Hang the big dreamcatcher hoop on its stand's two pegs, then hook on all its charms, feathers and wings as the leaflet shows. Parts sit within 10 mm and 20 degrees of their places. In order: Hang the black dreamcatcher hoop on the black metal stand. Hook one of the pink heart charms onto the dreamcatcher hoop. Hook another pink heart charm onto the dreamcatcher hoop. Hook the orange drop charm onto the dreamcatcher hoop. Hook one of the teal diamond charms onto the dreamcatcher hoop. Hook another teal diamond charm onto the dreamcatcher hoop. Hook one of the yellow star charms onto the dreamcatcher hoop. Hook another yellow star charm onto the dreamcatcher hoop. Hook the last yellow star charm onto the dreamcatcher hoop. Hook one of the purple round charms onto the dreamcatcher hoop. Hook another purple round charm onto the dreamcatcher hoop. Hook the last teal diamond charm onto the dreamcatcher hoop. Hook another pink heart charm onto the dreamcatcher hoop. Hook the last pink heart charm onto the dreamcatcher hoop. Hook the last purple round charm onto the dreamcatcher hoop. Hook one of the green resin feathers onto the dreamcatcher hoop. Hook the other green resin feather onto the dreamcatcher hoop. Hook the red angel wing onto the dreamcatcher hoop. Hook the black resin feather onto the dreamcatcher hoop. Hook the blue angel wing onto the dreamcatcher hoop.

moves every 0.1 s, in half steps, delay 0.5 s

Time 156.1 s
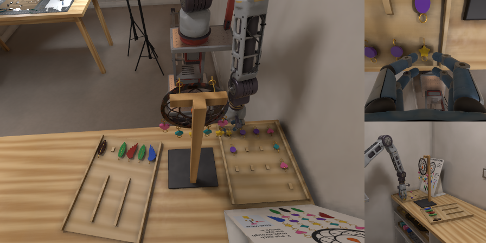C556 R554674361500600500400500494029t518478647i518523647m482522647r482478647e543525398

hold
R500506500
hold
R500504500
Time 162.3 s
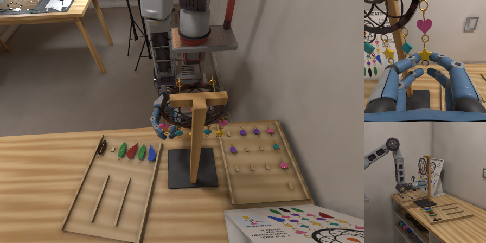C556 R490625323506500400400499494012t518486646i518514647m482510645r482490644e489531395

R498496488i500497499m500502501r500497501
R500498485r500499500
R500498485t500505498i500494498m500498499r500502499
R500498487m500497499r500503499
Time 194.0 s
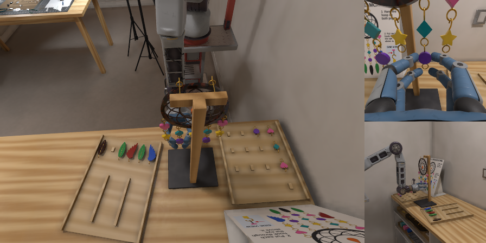C556 R500634319506500400400500494022t518481647i518519647m482515646r482485646e497540388

Rt500499500m500501500r500499500
Rt500498499i500501499m500502500r500498500
Rt500497500i500503500m500504500r500496500
Rt500496500i500505500m500507501r500493501
Ri500504500r500493501
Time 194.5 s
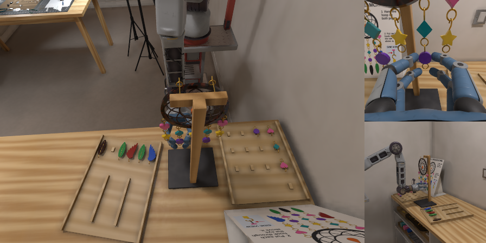C556 R500634319506500400400500494024t518480647i518520648m482516646r482485646e497540388

Rr500494501
Rm500503500
hold
hold
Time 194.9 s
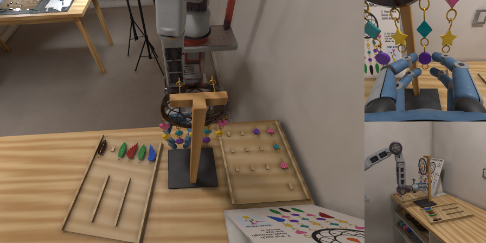C556 R500634319506500400400500494030t518477647i518523647m482519646r482482646e497540388

R501500502
R500500506
R500500513
R499500519i500499500
R499500523
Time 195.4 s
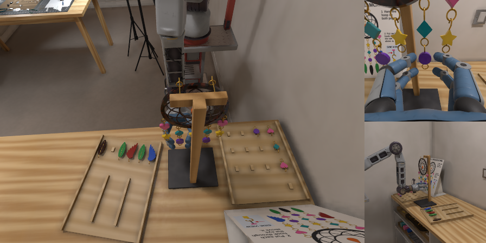C556 R500634319506500400400500494034t518475647i518525647m482524647r482476647e497540388

R497500526
R498500530
R498500528
R499500517
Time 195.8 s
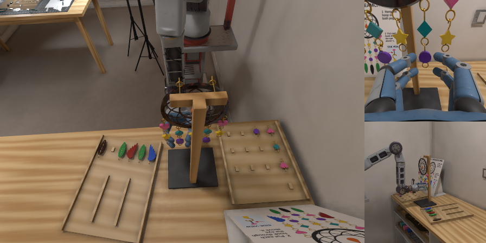C556 R500634322506500400400500494034t518475647i518525647m482525647r482476647e497539388

R500500506
hold
hold
R514504504504498501500
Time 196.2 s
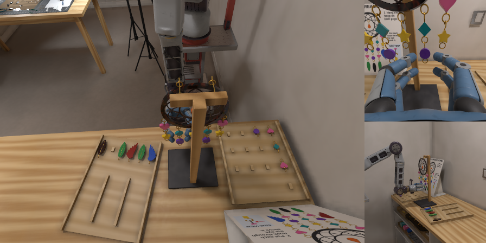C556 R500634327506500400400500494033t518475647i518524647m482525647r482476647e495539389

R529508508511498501500
R551514516521496502500
R568520519528494504500
R580522516533492505500
R584524508533490507500
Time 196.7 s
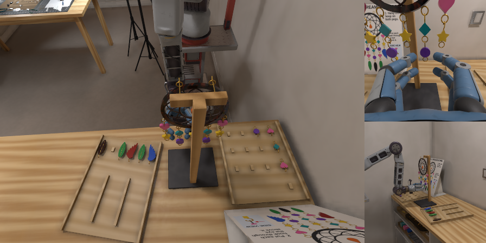C556 R500634328506500400400500494033t518475647i518524647m482525647r482476647e496539389

R588522501533490507500
R591520498534492509500
R590518500535492506500
R587518505535492506500
